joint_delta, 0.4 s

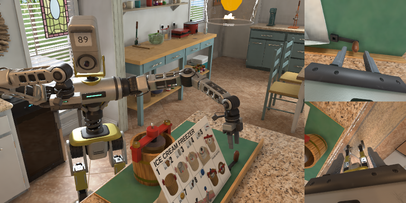R joints 131 34 -101 96 -55 99 67, 399 -131 321, 0 0 -100, -10 -100 0, 68. L joints -55 111 38 62 -74 68 -165, 463 604 110, 17 10 -98, -47 88 0, 48. Torso joints 474. Base. Camera 1357 -123 824, -86 30 -41, 33 94 0

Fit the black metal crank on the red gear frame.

R502509502505499503493501 L498512483487518485497500 T499 B500500500
